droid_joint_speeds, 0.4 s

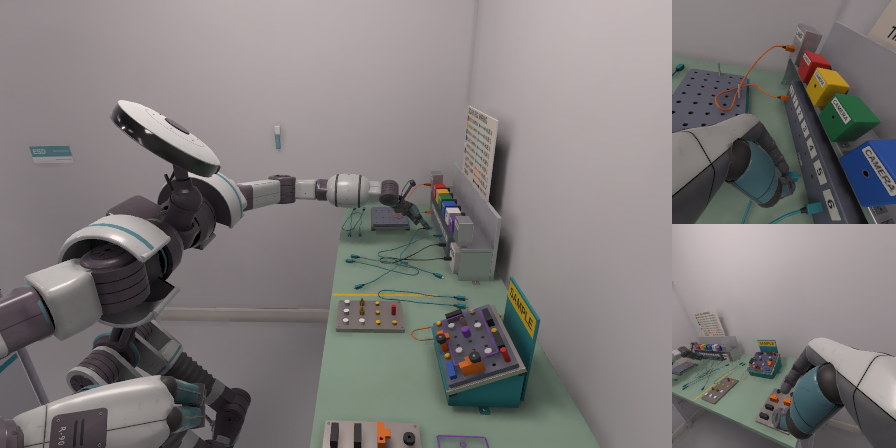R joints 118 118 -68 110 149 -73 -5, 397 -534 407, -6 70 -71, 97 21 13, 13, tips 22 34 153, 23 81 155, 8 54 93. L joints 66 75 -37 79 49 -57 124, 786 793 69, 69 -18 -70, 8 -94 32, 0, tips 24 -45 153, 24 -74 155, 9 -56 79. Torso joints 392. Base. Camera 653 -847 786, -15 91 -40, 99 14 -4

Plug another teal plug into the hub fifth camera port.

[0.00, 0.01, 0.00, 0.00, 0.00, 0.00, 0.00, 0.89, 0.000, 0.000, 0.000, 0.000, 0.000, 0.000, 0.000, 0.000, 0.000, 0.12, -0.14, 0.00, -0.14, -0.04, -0.11, -0.11, 1.00, 0.000, 0.000, 0.000, 0.000, 0.000, 0.000, 0.000, 0.000, 0.000, 0.000, 0.000, 0.000, 0.000]
